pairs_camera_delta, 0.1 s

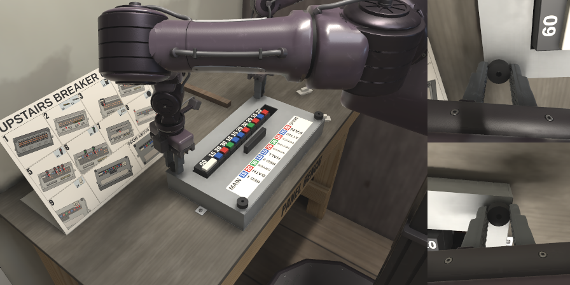R 148 -162 1216, 2 76 66, 44 -59 67, 26. L -100 58 963, 0 76 65, 72 45 -53, 27. Base. Camera 1572, -1 -76 -65

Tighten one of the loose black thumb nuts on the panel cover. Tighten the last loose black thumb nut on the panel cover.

R: position x=+0 y=+1 z=+0 rotation rx=+0.2 ry=+13.3 rz=+11.4 grip=+10 | L: position x=+2 y=+0 z=+0 rotation rx=-0.3 ry=+13.6 rz=+11.0 grip=+9 | base forward=+0 left=+0 turn_left=+0.0
